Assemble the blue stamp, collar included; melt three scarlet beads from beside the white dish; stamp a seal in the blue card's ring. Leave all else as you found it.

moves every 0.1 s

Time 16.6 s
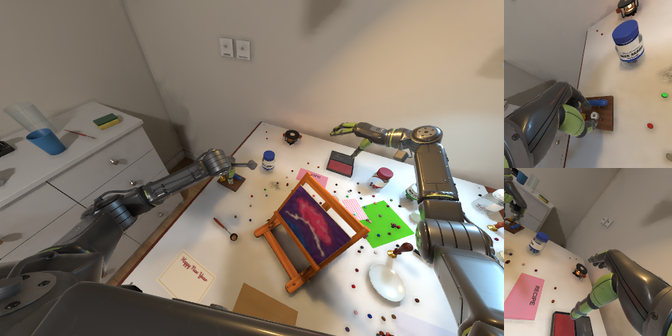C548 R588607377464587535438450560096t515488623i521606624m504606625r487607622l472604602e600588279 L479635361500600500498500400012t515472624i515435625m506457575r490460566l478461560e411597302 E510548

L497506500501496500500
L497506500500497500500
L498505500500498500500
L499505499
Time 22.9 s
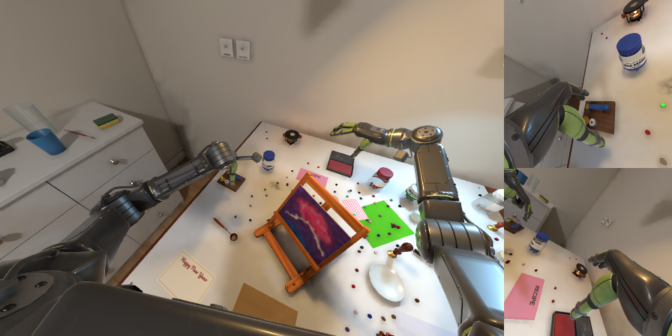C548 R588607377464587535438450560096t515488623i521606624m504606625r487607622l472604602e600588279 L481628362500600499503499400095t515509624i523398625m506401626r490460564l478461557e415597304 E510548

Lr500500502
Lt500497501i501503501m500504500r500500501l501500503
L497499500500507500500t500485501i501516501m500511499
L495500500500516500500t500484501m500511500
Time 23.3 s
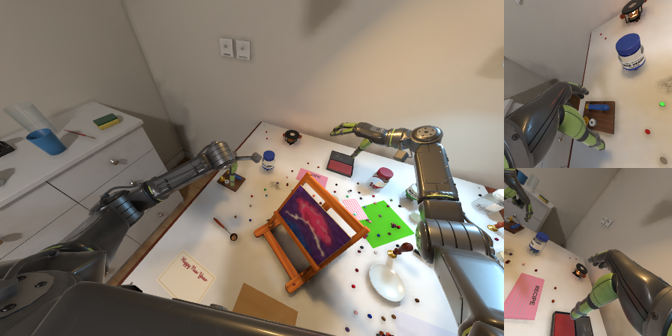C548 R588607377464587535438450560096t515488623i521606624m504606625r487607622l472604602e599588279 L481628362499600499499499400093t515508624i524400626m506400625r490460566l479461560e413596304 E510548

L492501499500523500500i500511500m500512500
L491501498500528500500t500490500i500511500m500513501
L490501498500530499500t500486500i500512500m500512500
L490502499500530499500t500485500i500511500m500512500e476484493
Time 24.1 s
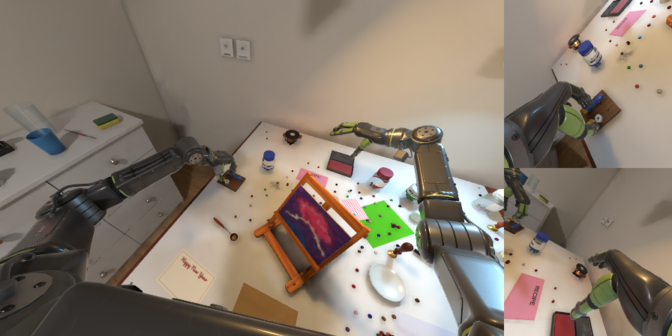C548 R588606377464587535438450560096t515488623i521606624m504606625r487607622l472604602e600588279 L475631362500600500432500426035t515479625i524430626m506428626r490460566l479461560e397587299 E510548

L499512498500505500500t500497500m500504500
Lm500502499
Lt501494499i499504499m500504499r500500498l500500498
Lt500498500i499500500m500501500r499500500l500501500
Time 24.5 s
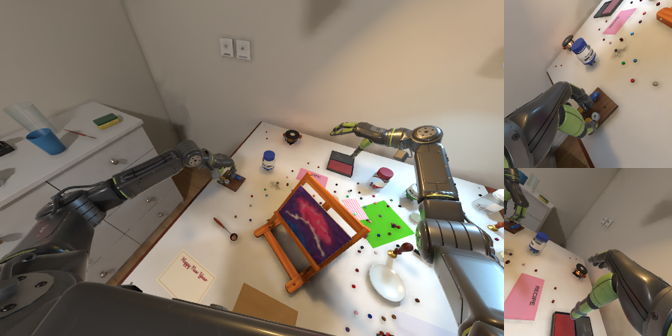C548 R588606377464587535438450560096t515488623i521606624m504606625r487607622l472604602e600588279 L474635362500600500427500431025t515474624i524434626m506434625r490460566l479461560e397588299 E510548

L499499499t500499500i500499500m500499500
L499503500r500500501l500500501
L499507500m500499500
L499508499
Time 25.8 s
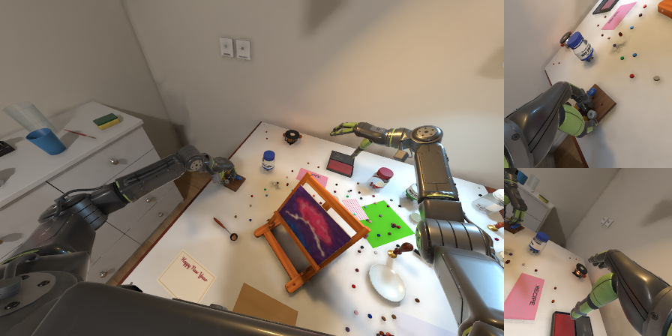C548 R588606377464587535438450560096t515488623i521606624m504606625r487607622l472604602e600588279 L474640362501600501428501431023t515472624i524434626m506434625r490460566l479461560e397590297 E510548

L499500498504500496500t500495500i500506500m500505500
L499500498503500497500t500495500i500506500m500505500
Lt500495500i500506500m500505500
Lt500499500i500502500m500501500
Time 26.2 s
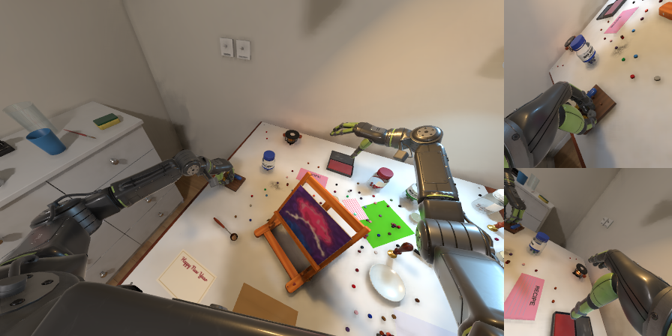C548 R589606377464587535438450560096t515488623i521606624m504606625r487607622l472604602e600588279 L474640362505600505428507431013t515468625i524441626m506440626r490460566l479461560e395590295 E510548

Lt501494498i499503498m500502498r500500499l500500499
Lt501490497i498504498m500503498r500500497l500500497
Lt501489496m500504498l501500497
Lt501489496i499505498m500505498r500500497
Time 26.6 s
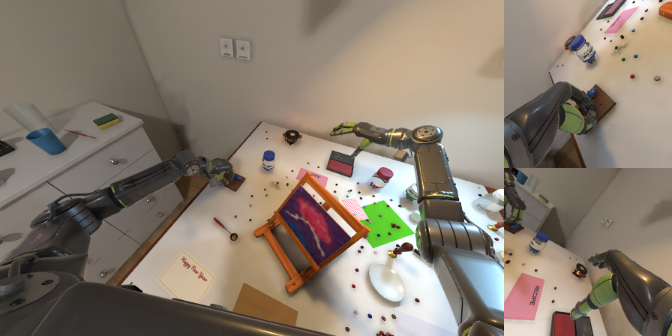C548 R589606377464587535438450560096t515488623i521606624m504606625r487607622l472604602e600588279 L474640362505600505428507430012t515467625i524441626m506440625r490460564l478461558e395590295 E510548

Lt501489497i499506498r500500497l501499497
Lt501490497
Lr500500497
Lr500500497l500500498
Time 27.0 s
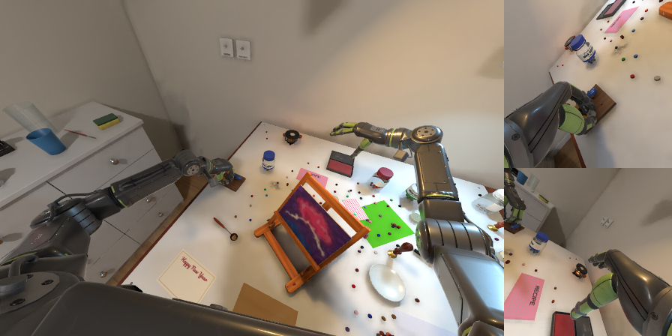C548 R588606377464587535438450560096t515488623i521606624m504606625r487607622l472604602e600588279 L474640362505600505428507430011t515466624i524442625m506440625r490460560l479460554e395590295 E510548

L500498500
L500492500t500490497r500499497l500500498
L500485499
L499482499
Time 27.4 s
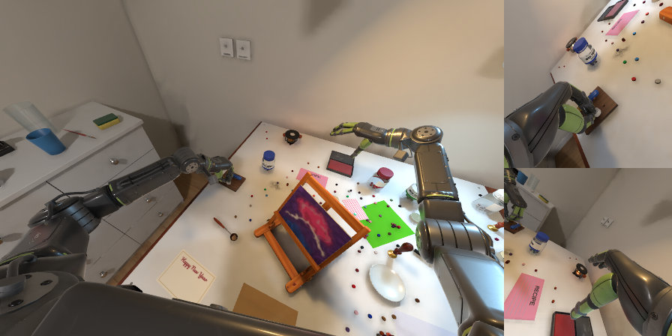C548 R588606377464587535438450560096t515488623i521606624m504606625r487607622l472604602e600588279 L474637362505600505428507430000t515458622i523446624m506444623r490459557l479460552e395589295 E510548

L499482500r499499499l500499499
L495487502t501499500
L500500499t500504503i501501501m500501502r500501509l500501508
hold
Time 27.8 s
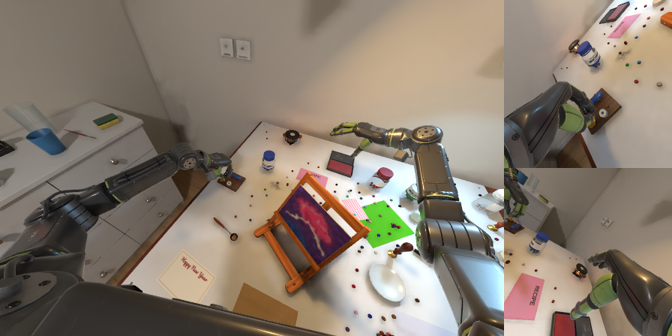C548 R589606377464587535438450560096t515488623i521606624m504606625r487607622l472604602e600588279 L473633362505600505429507430000t515458622i523446624m506445624r490459558l478460553e394588296 E510548

Lt500501502i501502501m500502502
Lt500497501i500503501m500504501
Lt500499500i500499500m500501500
Lt500495499i499502499m500502499r500500499l500500499
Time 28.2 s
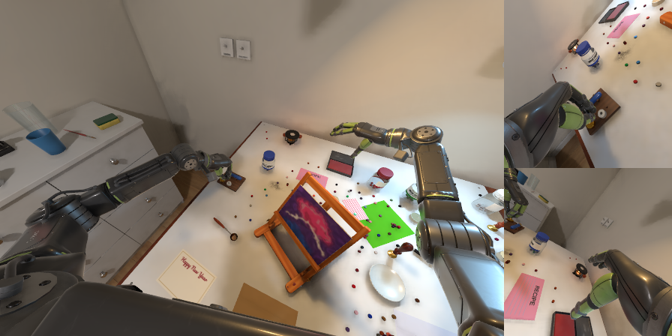C548 R588606377464587535438450560096t515488623i521606624m504606625r487607622l472604602e600588279 L473634362505600505428507430000t515459625i524448626m506448626r490460566l479461560e395588296 E510548

L501499498500496500500t500498499i499500499m500499499
L502499497500492500500t500505500i500494500m500494500r500499500
L503500496500488500500t500512500i501488500m500488500r500500501
L504500496500485500500t500513500i500488500m500489500l501500501
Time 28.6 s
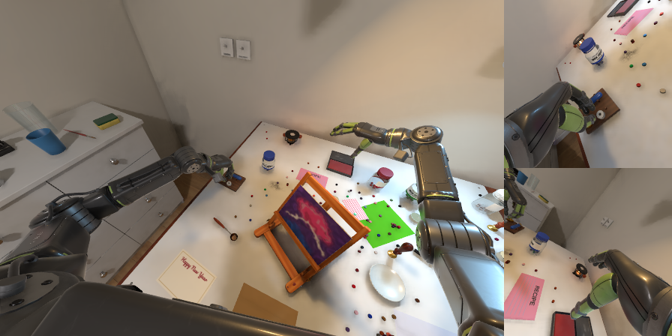C548 R588606377464587535438450560096t515488623i521606624m504606625r487607622l472604602e600588279 L474634361504600505439507421010t515465624i524441625m506440625r490460566l478461559e395590295 E510548

L505499496500485500500
L504499496500486500500
L503500496500488500500i500499500
L502502497500490500500
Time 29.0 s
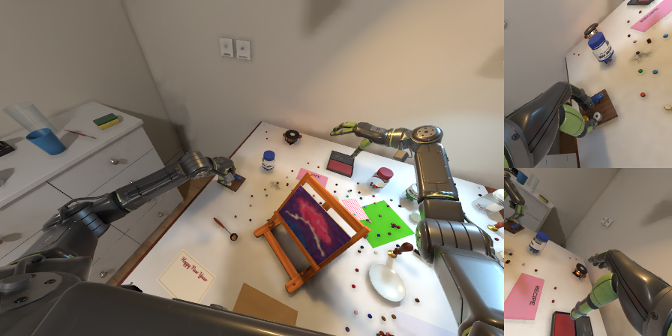C548 R588606377464587535438450560096t515488623i521606624m504606625r487607622l472604602e600588279 L476635360503600506455507411022t515471624i523435625m506435625r490460566l479461560e398594294 E510548

L501504498500494501500
L500507498
L500506499
L500502499500500500500
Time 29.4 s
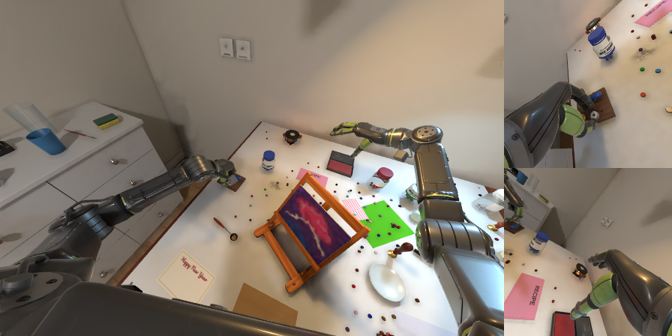C548 R588606377464587535438450560096t515488623i521606624m504606625r487607622l472604602e600588279 L476637359502600506459506409022t515472624i523435625m506435625r490460566l479461560e400596294 E510548

hold
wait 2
L500501499
L500504499
L500506499
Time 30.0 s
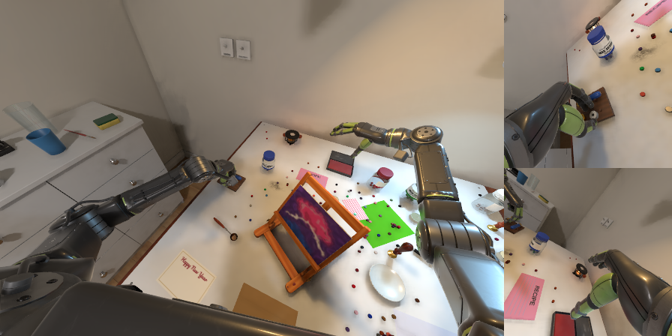C548 R588606377464587535438450560096t515488623i521606624m504606625r487607622l472604602e600588279 L476638359502600506459506409022t515472624i523435625m506435625r490460566l479461560e400596294 E510548

L499506499
L500505499
L500504499
L500502499
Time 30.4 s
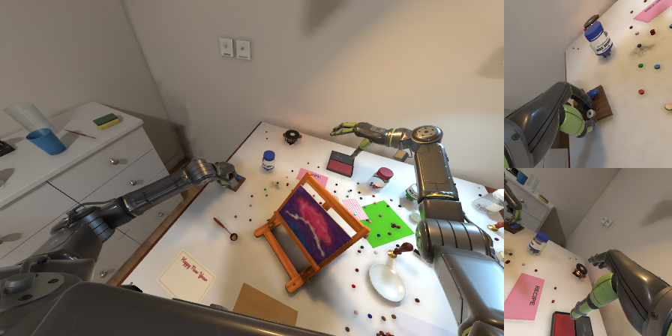C548 R588606377464587535438450560096t515488623i521606624m504606625r487607622l472604602e600588279 L476641359502600506459506409022t515472624i523435625m506435625r490460566l479461560e400597293 E510548

L499501499500499500500
hold
L499501499500500500500
hold
hold
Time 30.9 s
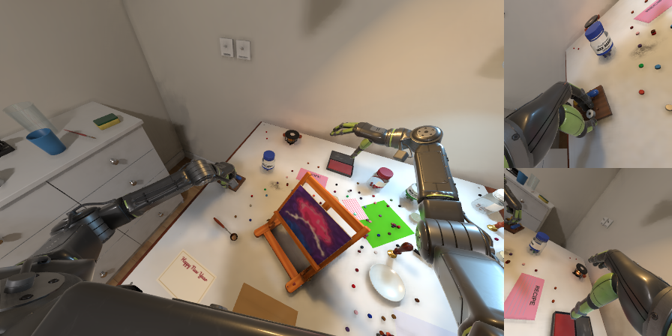C548 R588606377464587535438450560096t515488623i521606624m504606625r487607622l472604602e600588279 L476641360503600506459507409022t515472624i523435625m506435625r490460566l479461560e400598293 E510548

Lt500496500i500503500m500504500
hold
L499500498t500496500i500504500m500504500
Lt500496500i500505500m500504500
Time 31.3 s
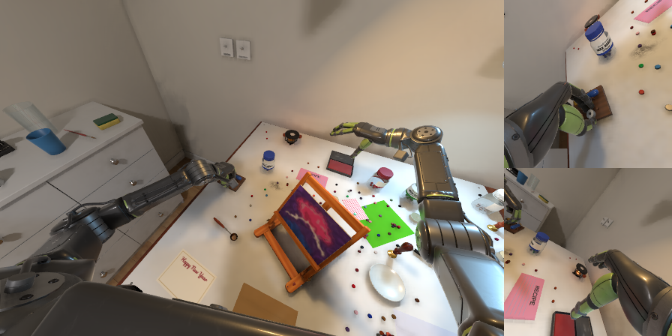C548 R588606377464587535438450560096t515488623i521606624m504606625r487607622l472604602e600588279 L476641359503600506459507409016t515469624i524438625m506439625r490460566l479461560e400598293 E510548

Lt500498500m500502500
Lt500501500i500505500m500499500
L499501499i500505500m500499500
Li500506500
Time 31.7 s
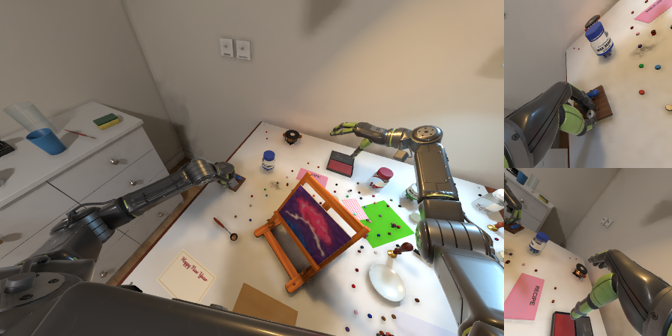C548 R588606377464587535438450560096t515488623i521606624m504606625r487607622l472604602e600588279 L476641360503600506459507409015t515469624i524442626m506438625r490460566l479461560e400598293 E510548

Li500506500
Li500507499
Lt500495499i499504498m500502499r500500499l500500499
Lt501492498m500504499r500500497l500500497
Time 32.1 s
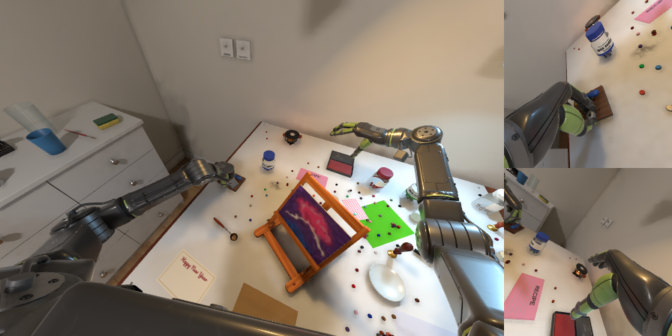C548 R588606377464587535438450560096t515488623i521606624m504606625r487607622l472604602e600588279 L476641360503600506459507409012t514469624i524445626m506439625r490460566l479461559e400598293 E510548

hold
Li499503499r500500497
Lr500500497l500500498
Lt501495499l500500498
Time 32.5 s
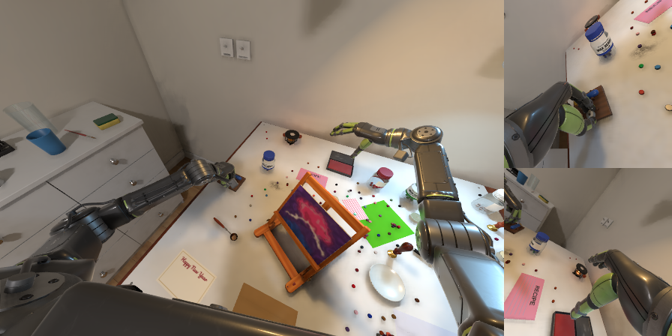C548 R588606377464587535438450560096t515488623i521606624m504606625r487607622l472604602e600588279 L476641359503600506459507409011t515468624i524444626m506439625r491460562l479461556e400598293 E510548

L499499499r500499498l500500498
L499498499
L499496499i499504499r499499498l500499498
L499494499
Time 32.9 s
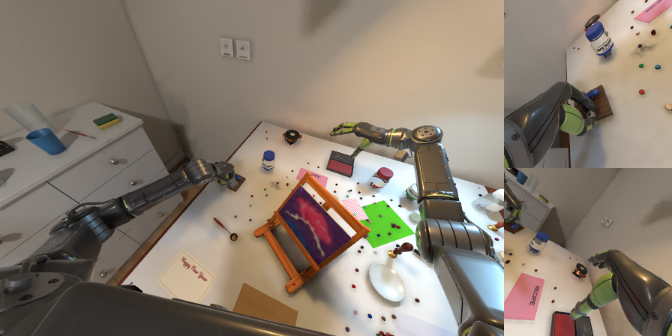C548 R588606377464587535438450560096t515488623i521606624m504606625r487607622l472604602e600588279 L476640359503600506459506409011t515468624i524445626m506440625r490459560l479460554e400597293 E510548

Lt500496499i499503499m500502499r499499499l500499499
Ll500500501
Lr500499501
Lr500500501
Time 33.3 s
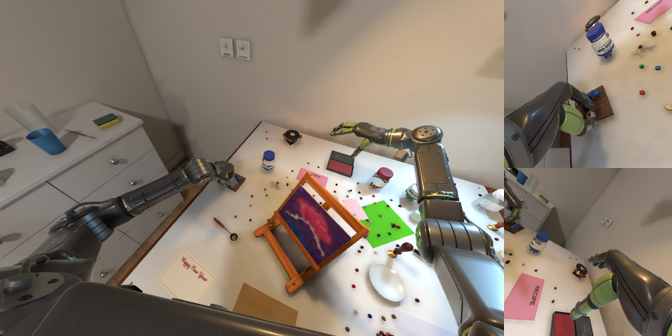C548 R588606377464587535438450560096t515488623i521606624m504606625r487607622l472604602e600588279 L476640359503600506459506409012t515469624i524445626m506440625r490459560l478460554e400597293 E510548

L500497499
L500490499
L499484500
L498483501
